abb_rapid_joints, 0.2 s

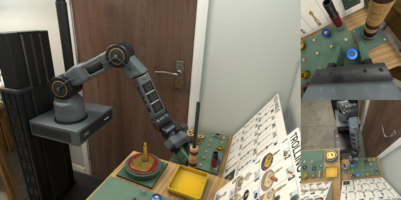R joints -8 54 100 -133 36 -23, 652 1 29, 76 -32 -56, -39 -92 0, 41. Torso joints 430. Base. Camera 761 -742 567, -33 87 -37, 93 36 1
MoveAbsJ [-7.8,53.9,100.3,-133.1,35.6,-22.7], vmax, fine, tool0;
g_MoveTo 40.5;
Set_torso [430.0];
Set_base [0.0,0.0,0.0];

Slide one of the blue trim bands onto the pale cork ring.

g_MoveTo 1.0;
